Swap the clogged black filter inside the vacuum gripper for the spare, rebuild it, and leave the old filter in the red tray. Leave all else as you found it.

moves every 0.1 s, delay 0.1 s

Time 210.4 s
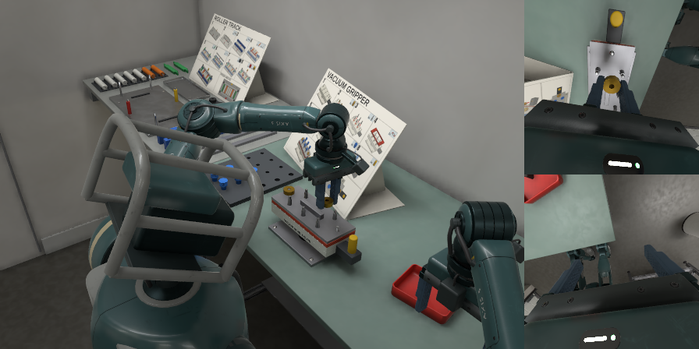C533 R574659378500600499557499418110e565637312 L537672479500600500413500450027e465625497

L508519490500495499500
L503515496500498499500
L501509499
L500504500
hold
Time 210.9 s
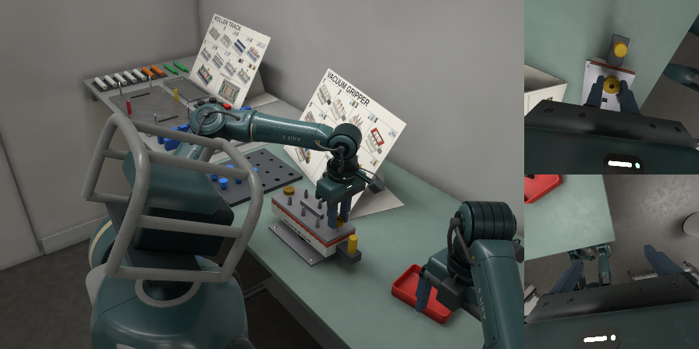C533 R574659378500600499557499418110e565637312 L542680473500600500420500441027e470627495

hold
hold
hold
L500502500
L500505500
L500505501
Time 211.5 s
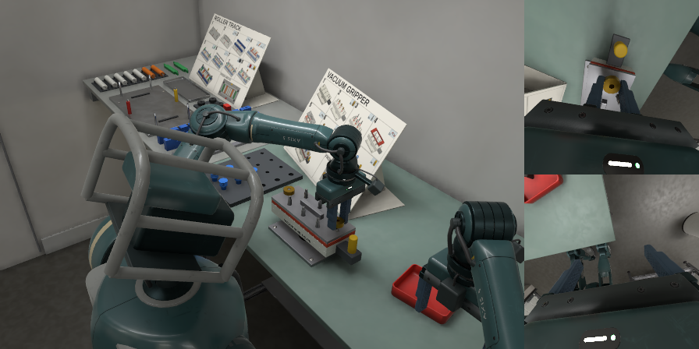C533 R574659378500600499557499418110e565637312 L542681473500600500419500441027e470627495

L501504501
hold
hold
hold
L500502500
L500504500
